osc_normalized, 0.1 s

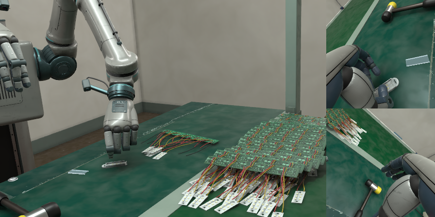R 552 0 231, 0 0 -100, 93 36 0, 93, tips 15 -10 122, 21 103 119, 4 105 123, -13 105 119, -28 101 98. L 535 192 22, -5 -13 -99, -92 40 0, 6, tips 18 -30 104, 18 -65 105, 6 -36 87, -8 -31 78, -18 -32 70. Camera 1302 -70 331, -86 45 -25, 48 87 -8

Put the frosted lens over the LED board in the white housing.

[0.000, 0.000, 0.000, 0.000, 0.000, 0.000, -1.00, 0.000, 0.000, 0.000, 0.000, 0.000, 0.000, 0.000, 0.000, 0.000, 0.000, 0.000, 0.000, 0.000, 0.000, 0.000, 0.000, -0.049, 0.012, -0.030, 0.009, -0.090, 0.88, 0.000, 0.000, 0.000, 0.000, 0.000, 0.000, 0.000, 0.000, 0.000, 0.000, 0.000, 0.000, 0.000, 0.000, 0.000]
